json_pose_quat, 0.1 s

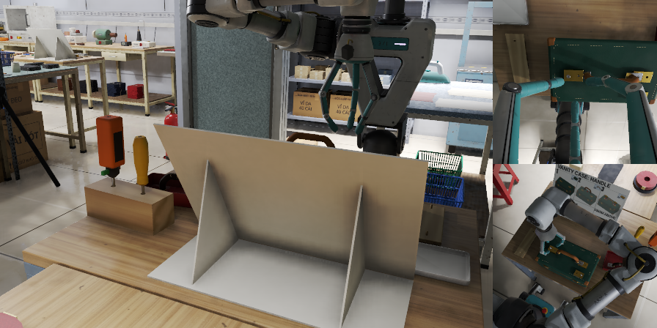R 384 -10 976, 0 0 -100, -43 -90 0, 45, tips 0 -29 200, 25 14 199, -26 15 199. Camera 1371 243 1222, -84 -43 -32, -46 89 1
{"arm": {"position": [0.384, -0.010, 0.976], "rotation": [0.001, -0.976, 0.219, 0.000], "gripper": 0.045, "thumb": [0.000, -0.029, 0.200], "index": [0.025, 0.014, 0.199], "middle": [-0.026, 0.015, 0.199]}}

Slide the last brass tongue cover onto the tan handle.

{"arm": {"position": [0.381, -0.027, 0.976], "rotation": [0.001, -0.945, 0.328, 0.001], "middle": [-0.025, 0.015, 0.199]}}
